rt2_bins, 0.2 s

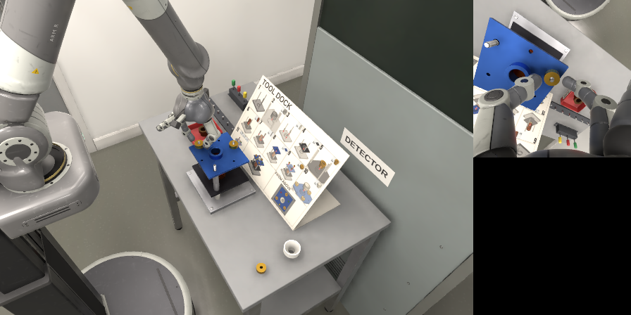R 467 78 1011, 0 0 -100, -51 86 0, 34, tips 0 -30 176, 30 125 157, 0 27 178, -30 125 157. Base. Camera 211 -651 1792, 31 58 -75, 88 -48 -1

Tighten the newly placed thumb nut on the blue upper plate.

0 128 128 127 128 129 217 199 128 128 128 128 128 128 128 128 128 128 128 128 128 128 128
